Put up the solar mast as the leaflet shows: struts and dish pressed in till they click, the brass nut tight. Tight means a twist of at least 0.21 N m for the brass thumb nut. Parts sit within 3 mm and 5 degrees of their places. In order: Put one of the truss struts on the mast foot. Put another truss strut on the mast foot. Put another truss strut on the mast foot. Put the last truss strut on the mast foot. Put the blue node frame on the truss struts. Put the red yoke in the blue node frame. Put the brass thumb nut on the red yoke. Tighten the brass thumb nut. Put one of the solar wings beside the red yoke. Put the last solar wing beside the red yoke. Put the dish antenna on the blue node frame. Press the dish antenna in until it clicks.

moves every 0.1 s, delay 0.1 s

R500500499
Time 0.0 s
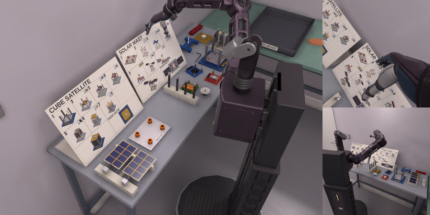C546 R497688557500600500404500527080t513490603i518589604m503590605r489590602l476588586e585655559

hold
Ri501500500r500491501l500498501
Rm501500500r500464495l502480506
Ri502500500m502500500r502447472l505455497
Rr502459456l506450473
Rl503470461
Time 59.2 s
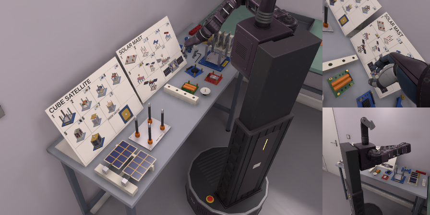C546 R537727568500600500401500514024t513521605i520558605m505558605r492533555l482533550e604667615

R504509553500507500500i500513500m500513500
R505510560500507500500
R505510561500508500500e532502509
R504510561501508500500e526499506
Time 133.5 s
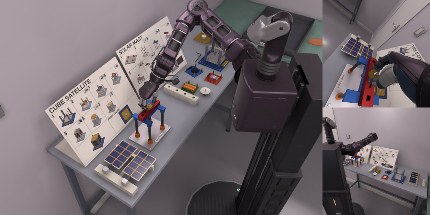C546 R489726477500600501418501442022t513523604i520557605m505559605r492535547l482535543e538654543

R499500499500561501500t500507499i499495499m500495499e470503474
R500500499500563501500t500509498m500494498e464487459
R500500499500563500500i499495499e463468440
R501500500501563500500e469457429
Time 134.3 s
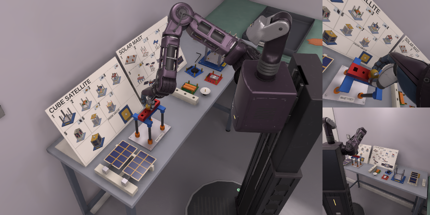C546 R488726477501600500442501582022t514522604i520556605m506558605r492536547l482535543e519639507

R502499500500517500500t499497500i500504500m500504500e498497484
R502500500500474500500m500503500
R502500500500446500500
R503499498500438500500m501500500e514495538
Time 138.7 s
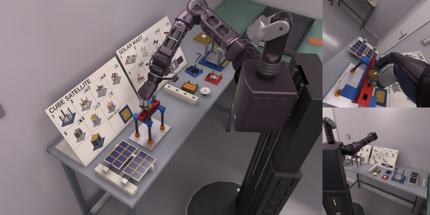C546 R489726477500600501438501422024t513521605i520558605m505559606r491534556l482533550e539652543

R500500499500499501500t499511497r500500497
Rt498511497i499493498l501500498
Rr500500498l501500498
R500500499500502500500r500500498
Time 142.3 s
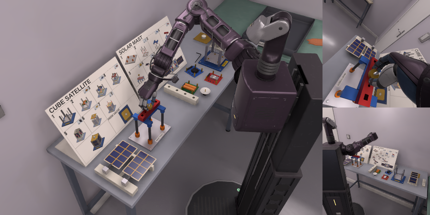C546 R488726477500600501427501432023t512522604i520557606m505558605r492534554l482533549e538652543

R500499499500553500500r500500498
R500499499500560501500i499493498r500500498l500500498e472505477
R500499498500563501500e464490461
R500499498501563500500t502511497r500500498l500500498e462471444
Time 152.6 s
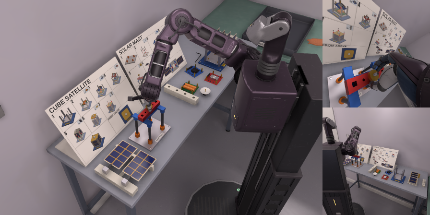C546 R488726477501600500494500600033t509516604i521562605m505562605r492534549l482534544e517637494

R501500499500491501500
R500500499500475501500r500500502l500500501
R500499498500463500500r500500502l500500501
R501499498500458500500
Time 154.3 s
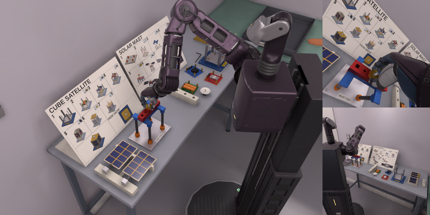C546 R488726477501600500422500563021t513522604i520556605m506557605r491534554l482533548e522634506

R500499500500513500500r500500498
R500499499500520500500r500500498l500500498
R500499500500522500500r500500498
R501499500500523500500
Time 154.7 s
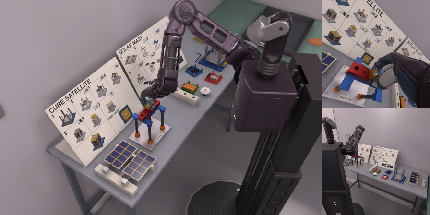C546 R488726477501600500432501573021t511522604i520554605m505557605r492534551l482533546e521635505

R501499500500523500500t506521494i498493498m500489496r500500498l500501498
R501499500501523500500t508523492i498492497m499488495r500501498
R501499500501522500500t510526491i498491497m499486494
R502499500500518500500t512526491i498492497r500501499l500501499e497502492
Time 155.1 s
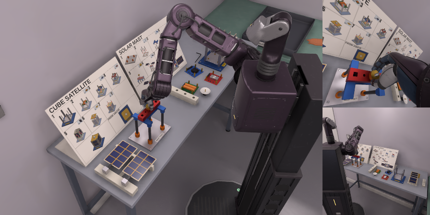C546 R487726477501600500456500590020t507523604i520553604m506558605r492534549l482534544e519637501

Rr500501499
Rt513525491m498485494r500501499
hold
Rt514526491r500501499
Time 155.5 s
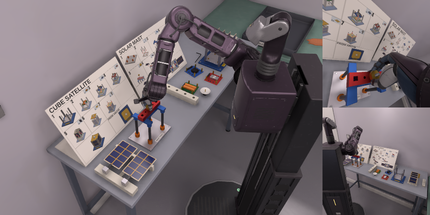C546 R487726477500600500470501595019t507523604i520552604m506558605r492535548l482535543e518638499

Rt510519494i499495498m499489496
Rt503506499i500498500m500497499
R503498501t499499500i500501500m500501500r500499501
Rt499497500i500503500m500503500
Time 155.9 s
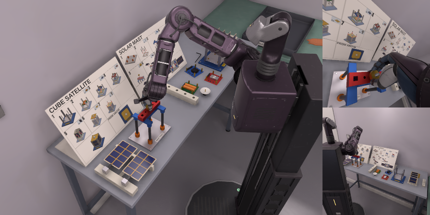C546 R487726477500600500470501595020t507522604i520553604m506559605r492536547l482535543e518638499

Rt500494500i500505500m500505500
Rt503492500i500509501m500507500r500500503l500500502
Rt505494500i499510500m500503500r500499503l500498504
Rt504498500i499505500l501497504
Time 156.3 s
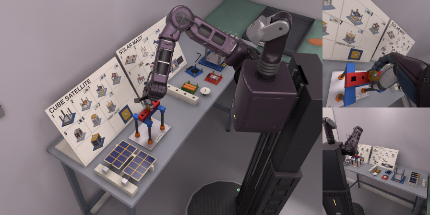C546 R488726477501600500471500596033t507516604i521559605m506564605r492535549l481535544e518637499

Rt503500500r500498503l501499504
Rt502503500m500498500r500500505l501500503
R501500498500490500500t501505500r500500504
R502501499500475500500t501513498i500495499m499494498r500501500l500500499
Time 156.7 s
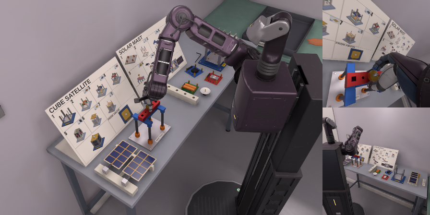C546 R488726477501600500471501596037t512514604i520564605m506564605r492533553l482533549e518637499

R502500499500463500500t501506499i500497500m500497499r500501500l500500501
R502500499500459501500t500496500i500500501m500501500r500500501e510492519
R502499499500458501500t499494501e511498529
R502500499500458500500t499497501i500499500m500500501e511511543
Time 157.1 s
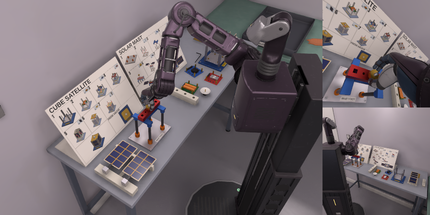C546 R488726477501600500435500576029t514520604i520562605m505561604r492534555l482533550e520635504

R501499499500467500500t500504501i500494500m500496501e509517542
Rm500495500
R501500499500495501500t500506500i500495500m500494500
Rt500501500i500494500m500494500
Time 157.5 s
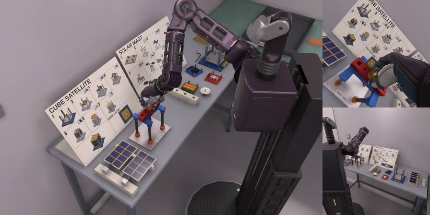C546 R488726478501600500410500543026t513519605i520558606m505559606r492534556l482533550e524639517

R501500498500500500500t500502499i500498499m500499499
Rt501513497i499494498m500495498r500500499l500500499
Rt502523493i499490497m500491496r500500497l500500498
Rt503528490i498487496m499488495
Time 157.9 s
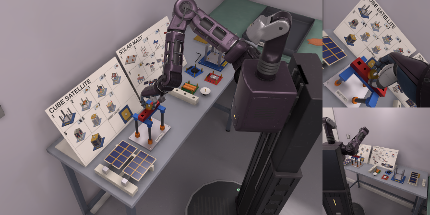C546 R488726477500600500409500542023t513521605i520557605m505557605r492534556l482533550e524639518

R500499499500505500500t503526490i498486496r500500497l501500498
R500499499500513500500i498485495m499488495l501500498
R500499499500520500500m500488495r500500498
R500499499500523500500r500500498l500500498
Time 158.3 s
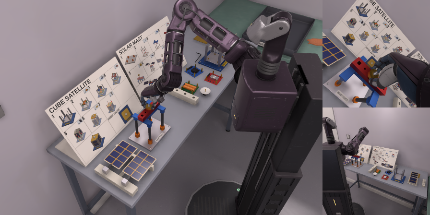C546 R488726477500600500412500548020t512523604i520557605m504556605r492534552l483533547e523639516

R500499499500523500500e493496479
R501499499501522500500t508526490i497487496r500500498l500500498e495491474
R501499499501522500500
R501499500500523500500t512526490r499501498l500501498e497492476
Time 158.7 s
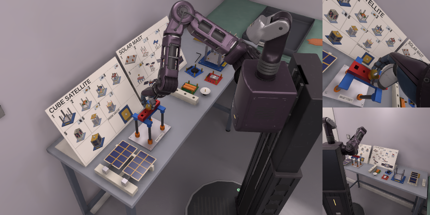C546 R488726477500600500432500574019t506523604i521554605m505556605r492533549l482533545e520638507

R501499500500518500500e498491479
R501499500500510500500t516526490m499487495
hold
Rt518526490r500501499l500501499
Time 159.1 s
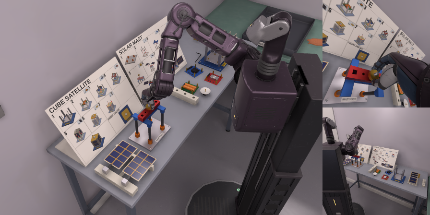C546 R488726477500600500447500585019t504523603i520554605m505556605r491534548l482534543e519636502

hold
Rt514519494i498491497m499491496
R501498499t504506499i499497499m500497499r500500501l500499500
Rt499499500i500501500m500501500r500499501
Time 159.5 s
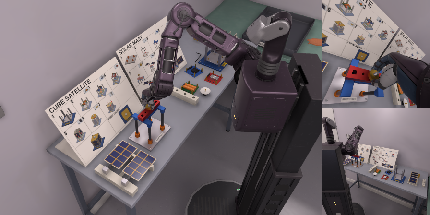C546 R488726477500600500447500585019t505523604i521554605m505556605r492535547l482535543e519636502

R501498499t500497500i500503500m500504500l500499501
R501498499t501494500i500505500m500506500
Rt505491500i500509500m500508500r500500503l500500501
Rt507494500i499507500m500504500r500499503l501499504
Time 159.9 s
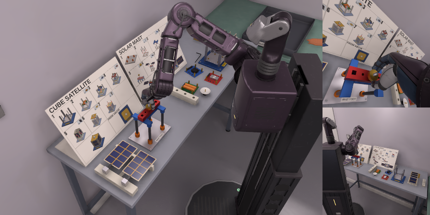C546 R488726477500600500448500585027t504519604i521558605m505560605r492534548l481534543e519636502

Rt506498500r500500506l501499503
Rr500500504
Rl500500501
Rt501501500r500500502l500500501
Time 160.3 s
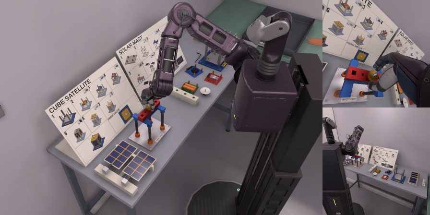C546 R488726477500600500448500586038t511514604i520565605m505564605r492534554l482533547e519636502

Rt501500501l500500501
Rt501500501l500500501
R502500498l500500501
Rl500500501
Rl501500501
Rl501500501
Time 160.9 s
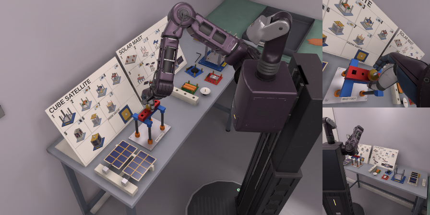C546 R488726477500600500448500586037t512514605i520565605m505564605r492534556l482533549e519636502

Rt500501500
R500500499500491500500t500504499i500499500m500499500
R500500498500476500500t501513498i500495500m500495499r500500498l500500499
R501500498500463500500t501506499i500498500m500498500r500500499l500500501
R502500499500458500500t501512498i499493499m500493499r500500498l500500499e511506537
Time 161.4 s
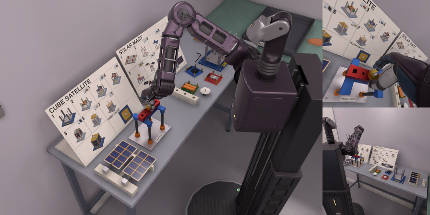C546 R488726477501600500438500578031t513519604i520563605m505563605r492534555l482533549e520635504

R502500499500458500500t499493501i500501500m500501501r500500501l500500501e512518550
R502500500500458500500t498494501i500500501e515528558
R501500500500467501500t498502500i500499500m500498500e514524546
R501499500500482501500t501516497i500493499m500492498r500501498l500500499
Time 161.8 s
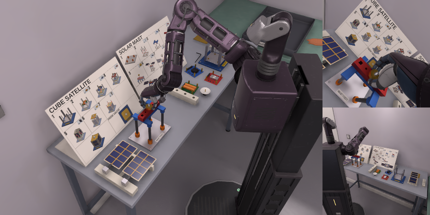C546 R488726477501600500406501534030t513518604i520561605m505562605r492534555l482533550e524640520

Rt502525492i499489497m500488496r500500497l501500498
R500499497t501520494m500491497
R500499498500505500500t501516495i499491498r500500498l501500498
R500499499500513500500r500500498l500500498
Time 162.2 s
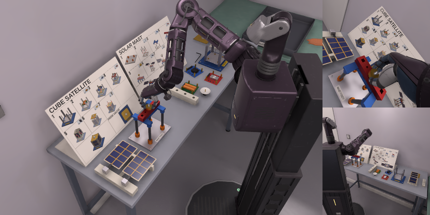C546 R488726477500600501402500519021t513524604i520558605m505558605r492534553l483533548e527644526

R500499499500520500500t502519494i499491498m500490497r500500498l500500498
R500499499500523500500r500500498l500500498
R500499499500523500500t504520493r500500498e490500482
R500500500500523500500t507523491i498490497m499488495r500500498l500501498e491492477
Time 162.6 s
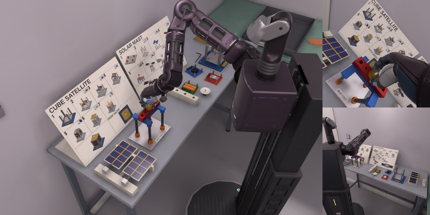C546 R488726477501600500408500539021t510524604i520557605m506559605r492534551l482533546e524644522

R501499500500523500500t509524491m499487495r500501498e493484470
R501499500500523500500e494483469
R500499498501517500500t511524491i498489497l500501499
R500499498501509500500
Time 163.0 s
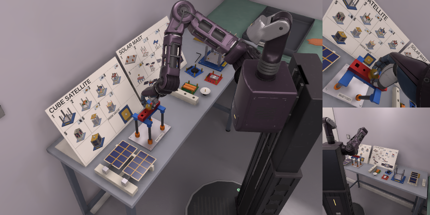C546 R488726477501600500424501565020t508524604i520557605m505557604r492534548l482534544e521640512

R500499499t512524491m499490496r499501499
R500499499
Rt514524491
Rt510517495i498492498m500493498
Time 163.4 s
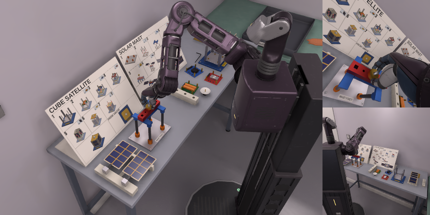C546 R488726477501600500429500570019t507524604i520557605m504557604r491535547l482535543e520639510

Rt503505499i499498499m500498499
R499498499t500499500i500501500m500501500
Rt500497500i500503500m500503500
R500498498t501494500i500505500m500505500r500500501
Rt504491500i500507500m500507500l500499503
Rt505493500i500504500m501504500r500499505
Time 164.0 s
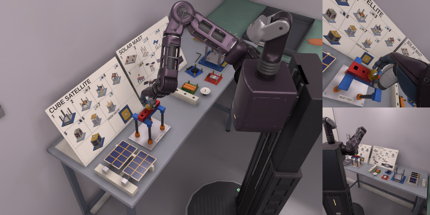C546 R488726477501600500429500570027t506520604i520560605m505560604r491535547l482535543e520639510

Rt504497501m501502501r500499504l501498503
Rl501499504
Rt502502500r500500504
R501500499500488500500t501505499i500499500m500498499
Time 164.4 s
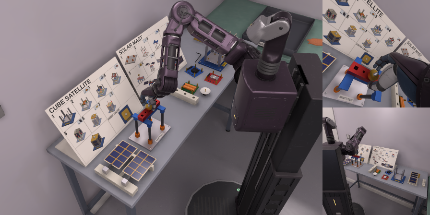C546 R488726477501600500429500570037t511514605i520564605m506564605r491534552l482533547e520639510

R502501499500470500500t502512498i499495500m500495499r500500501l500501500e511497520
R502501500500466500500t500504500i500496500m500495500r500500501l500500501
R503500500500479501500t500499501i500496501m500496501
Rt499496501i500496501m500496501
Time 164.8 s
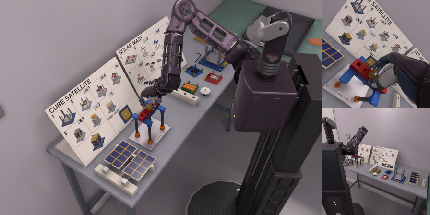C546 R488726477501600501412500548026t513521604i520560605m506560605r491534555l482533549e523638515

R500500498500499500500i500495500m500495500
Rt500506499i500496499m500497499
Rt502519495i499491497m499492496r500500498l500500498
Rt503529489i498486495m499487494l501500498
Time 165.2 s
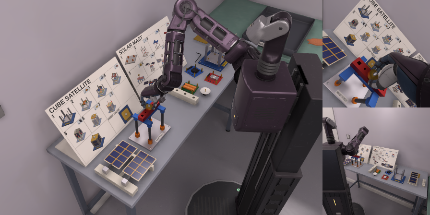C546 R488726477500600501409500542025t512519604i520557606m505557606r491534555l482533550e524638516

Rt503526491r500500498
R501499498500505500500i498485495r500500498l501501498
R501499498500512500500r500500498l501500498
R501499498500517500500t503525491r500500498l500500498
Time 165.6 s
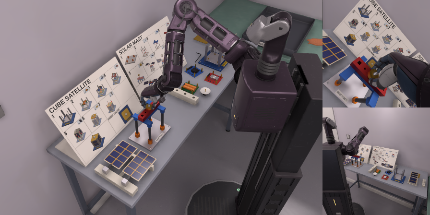C546 R488726477500600500411500546021t512522604i520556605m505556604r492534553l483533547e523639515

R501499499500519500500r500500498l500500498
R501499499500515500500e495499489
R501499499500509500500t507528489i498485495m500486495r500500498l500500498
Rt509529488i498485495m500485494r500501498
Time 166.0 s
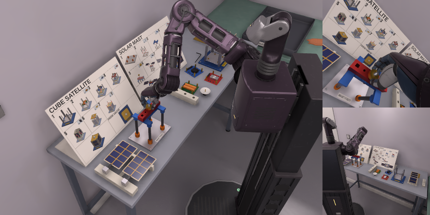C546 R488726477500600500422500562020t508523604i520555605m505556604r492534551l482533545e521639512

Rr500501498l500501499
Rt510529488r500501498l500501499
R501500499500501500500
R501500499500506500500
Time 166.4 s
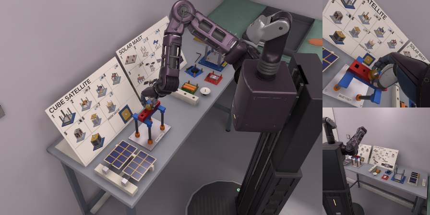C546 R488726477500600500423500564020t508523604i521555605m506556605r492535548l482534543e521639511

R501499499500511500500
Rt511529488i497485495r500501499l500501499
hold
Rt513529487
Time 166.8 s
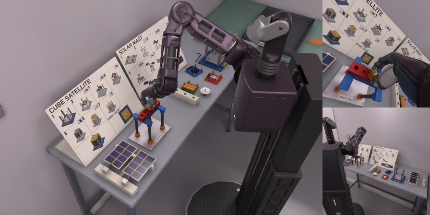C546 R488726477500600500430500571019t507523604i521555605m506556605r492536547l482535542e520639510

R501499499500501500500
Rt514529487i497485494
hold
R501500499500505500500e500497493
R501499499500510500500t515530486e499492484
R501499499501511500500
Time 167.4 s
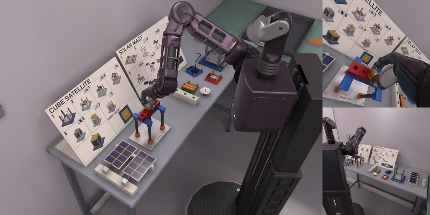C546 R488726477500600500434500575019t508523603i521555605m506556605r492536547l482535542e520638507

hold
R501499499500503500500
Rt517530486i496484494
hold
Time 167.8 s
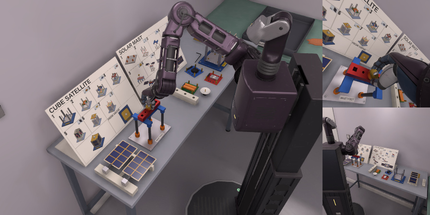C546 R488726477501600500437500578019t508524603i522555605m506556605r492536547l482535542e520637505

Rt513522492i497488496m499489495
Rt504507499i499497499m500497499
R500498498t500499500i500501500m500501500
Rt500497500i500503500m500503500
Rt501494500i500505500m500505500
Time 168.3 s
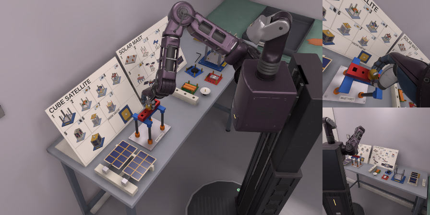C546 R488726477501600500438500578024t507521604i522557605m506558605r492536547l482535542e520637505

R501499499t504491500i500509500m500509500r500500501l500500502
Rt505493500i499506500m499505500r500498505l501498503
Rt504497500r500499504l500499504
Ri499500500r500498504
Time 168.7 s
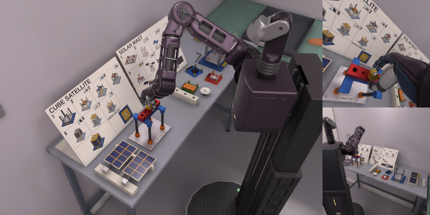C546 R488726477501600500438500579039t511513604i521564605m506565605r492535550l482534545e520637505

Rt501501500m500499500r500498503l500500501
R501490498t500501501r500499503l501498503
R500476498t500501501r500501503l501499503e512483502
R499469493500496500500t501503500i499498500m500499500
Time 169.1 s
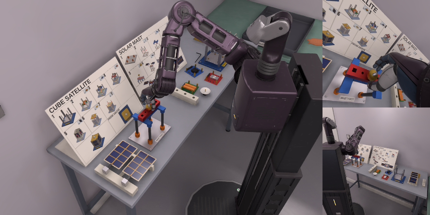C546 R488724477501600500438500579037t512514604i520564605m505564605r492533554l482532548e520636506

R497473485500489500500t501510499i499495500m500495499r500501499l500501500
R494485477500483500500t501500500i500500501m500499500r500500501l500500501
R492499473501480500500t500497500i500502500m500501500r500500501
R491508471500479500500
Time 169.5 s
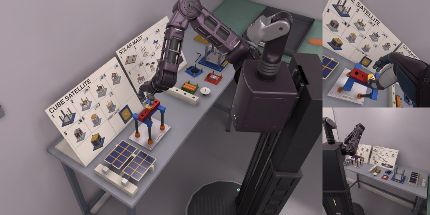C546 R487715472501600500427500569031t513518604i520562606m505562605r492534555l482533550e524630505

R492511471500479500500
R492511471500479501500
R492511472500479501500
R492511471499479500500e489516496
